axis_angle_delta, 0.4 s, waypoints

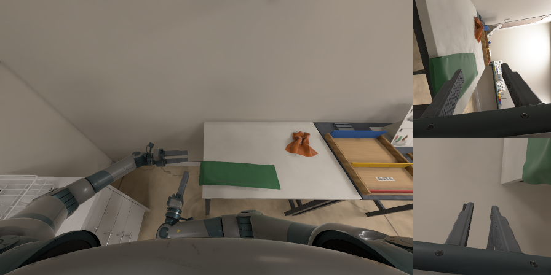R 416 108 118, 98 -21 -2, 0 9 -100, 32. L 529 123 119, 13 -99 -11, 0 -11 99, 70. Base. Head 0 52. Camera 129 3 813, 61 0 -79, 0 -100 0

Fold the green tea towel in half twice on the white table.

right position: 0.0 0.0 -11.3
left position: 0.0 0.0 -11.3
base: 0.0 0.0 0.0
head: 0.1 0.0
